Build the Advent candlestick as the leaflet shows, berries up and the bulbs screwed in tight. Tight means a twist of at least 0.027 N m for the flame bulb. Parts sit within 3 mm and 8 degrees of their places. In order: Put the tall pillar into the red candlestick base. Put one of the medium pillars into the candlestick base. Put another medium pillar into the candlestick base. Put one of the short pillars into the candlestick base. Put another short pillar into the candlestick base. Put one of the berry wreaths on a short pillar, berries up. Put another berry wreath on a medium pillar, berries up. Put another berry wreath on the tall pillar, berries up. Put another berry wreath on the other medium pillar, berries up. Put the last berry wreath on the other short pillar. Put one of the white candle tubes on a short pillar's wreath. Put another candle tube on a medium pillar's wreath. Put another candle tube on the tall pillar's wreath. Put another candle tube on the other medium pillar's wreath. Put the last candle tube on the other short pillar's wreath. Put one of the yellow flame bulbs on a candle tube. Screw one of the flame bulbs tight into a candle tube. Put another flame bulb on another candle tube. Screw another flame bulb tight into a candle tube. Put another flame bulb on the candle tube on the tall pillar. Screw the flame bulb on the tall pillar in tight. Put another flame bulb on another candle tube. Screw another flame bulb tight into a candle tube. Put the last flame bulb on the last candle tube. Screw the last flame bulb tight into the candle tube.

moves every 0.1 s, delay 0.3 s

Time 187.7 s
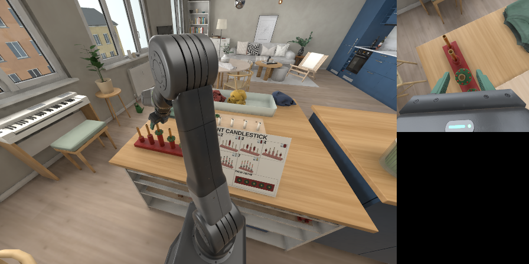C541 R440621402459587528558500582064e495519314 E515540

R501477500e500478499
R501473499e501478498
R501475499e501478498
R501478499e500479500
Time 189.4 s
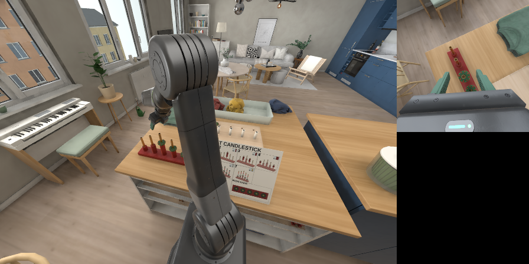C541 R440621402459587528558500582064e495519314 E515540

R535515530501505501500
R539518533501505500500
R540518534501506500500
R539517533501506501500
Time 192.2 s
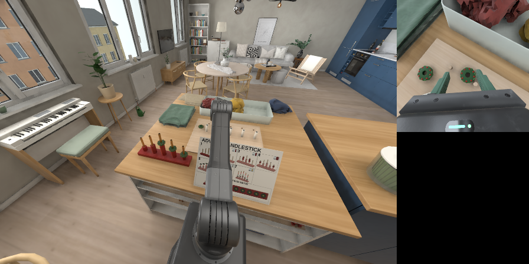C541 R538673496477583551591500541064e528586384 E515540

hold
R500499499
hold
hold
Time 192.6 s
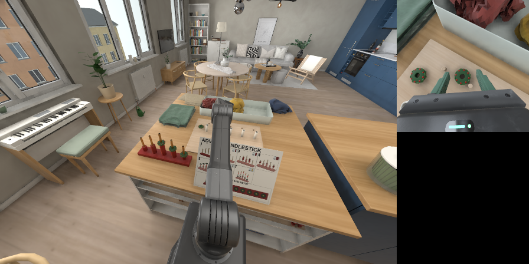C541 R541674498478583552592500540064e529590385 E515540

hold
hold
R499499499
R498499499
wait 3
R499505498
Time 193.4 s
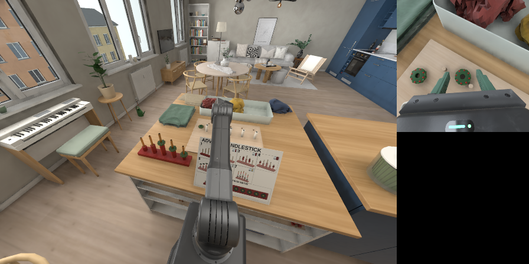C541 R541674498478583552592500540064e529590385 E515540

R498512498
R497521499
R497524500500500500500
R498521500
R500512499
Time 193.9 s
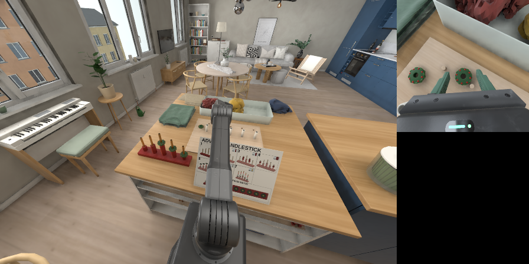C541 R540678498478583551592500540064e529591386 E515540

R501505498
hold
R500499499
R500499499500500500477
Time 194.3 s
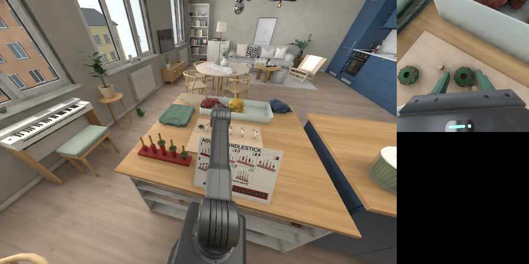C541 R540686498478583551592500540064e529597387 E515540

hold
R500499500
hold
R500499499
hold
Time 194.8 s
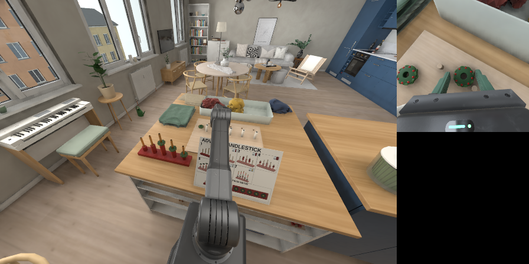C541 R540686498478583551592500540049e529597387 E515540

R500499499500500500494
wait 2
R500495499
R500490499
R500482498
R500478498
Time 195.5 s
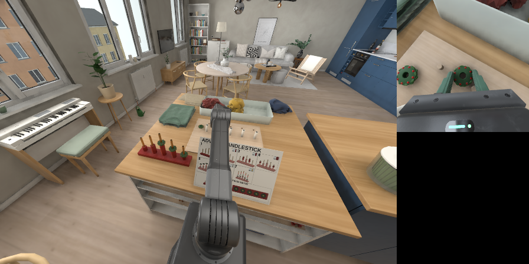C541 R540686499478583551592500540046e529598387 E515540

R500479498
R500485499
R500492499
hold
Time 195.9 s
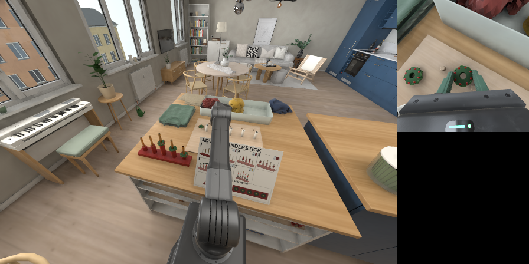C541 R540680498478583551592500540046e529593386 E515540

hold
hold
R497497497500498500500
R493495494500495500500
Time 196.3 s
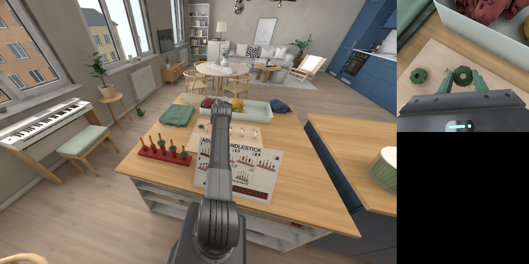C541 R540676498478583551592500540046e528591386 E515540

R486491489500492500500
R481487484500489500500
R474482480500485500500
R470480477500482500500
R469480477500481500500
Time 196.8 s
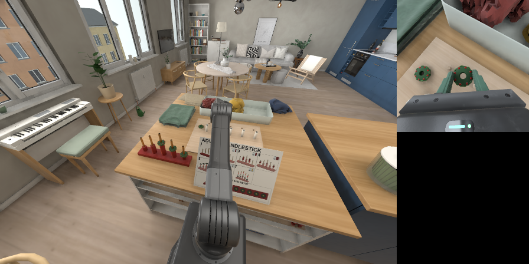C541 R537675496474583549589500546046e528588385 E515540

R469481477500481500500
R468483477499480501500
R467485476499480501500
R468488475500481500500
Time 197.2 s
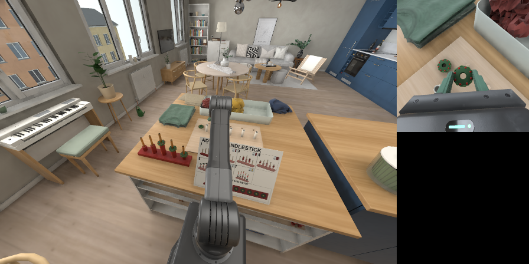C541 R523666486462583541573499569046e524574380 E515540

R469489475500481500500
R470490475499480500500
R470489476499480500500
R469489476500481501500
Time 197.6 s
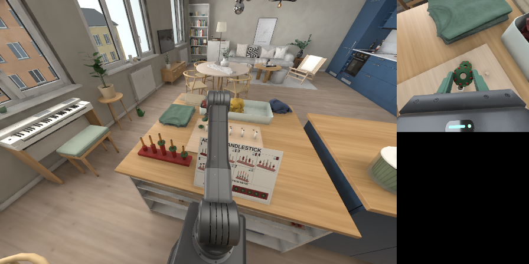C541 R511661477453583530553499585046e521569377 E515540

R470489476500481501500
R470489476500481500500
R471490475500481500500
R471489475500481500500
